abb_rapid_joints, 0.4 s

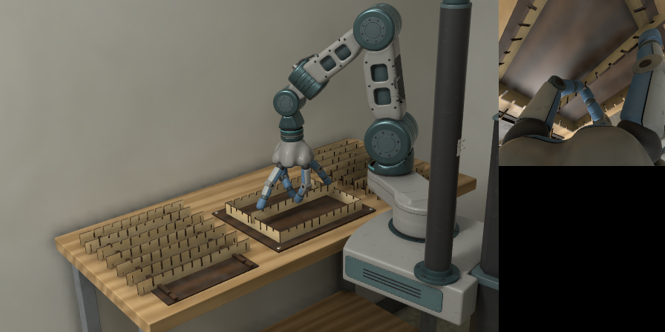R joints 31 -50 1 137 -2 45 -150, 431 4 51, -5 1 -100, -98 17 5, 0, tips 0 -8 156, 115 0 145, 0 7 157, -117 0 143. Torso joints 583. Base. Camera -581 1227 776, 64 -67 -37, -73 -68 -4
MoveAbsJ [30.8,-50.0,1.1,137.2,-1.9,44.5,-149.8], vmax, fine, tool0;
g_MoveTo 0.0;
Set_thumb [0.0,-8.3,156.2];
Set_index [115.1,0.0,145.2];
Set_middle [0.0,7.5,157.3];
Set_ring [-117.4,0.0,143.3];
Set_torso [583.4];
Set_base [0.0,0.0,0.0];

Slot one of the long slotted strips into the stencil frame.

MoveAbsJ [34.3,-54.8,4.5,136.1,-1.9,42.3,-148.6], vmax, fine, tool0;
Set_thumb [0.0,18.8,136.1];
Set_index [108.2,0.0,150.0];
Set_middle [0.0,-35.5,117.3];
Set_ring [-111.1,0.0,147.8];
